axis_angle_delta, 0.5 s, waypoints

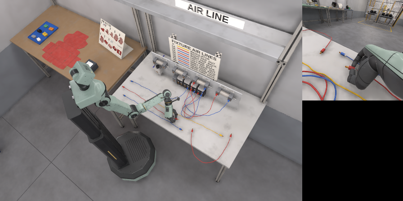R 563 -165 21, 29 -32 -90, -75 -66 0, 1, tips 22 41 129, 24 67 131, 8 54 76, -13 51 67. Base. Camera 254 -1001 1925, 9 51 -86, 90 -41 -15

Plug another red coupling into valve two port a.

position: -0.2 0.6 1.6; rotation: -0.34 0.09 0.94 2.3; gripper: 0.0; thumb: 0.1 0.5 -0.2; index: 0.0 -0.5 -0.3; middle: 0.0 0.0 0.0; ring: 0.0 0.0 0.1
base: 0.0 0.0 0.0
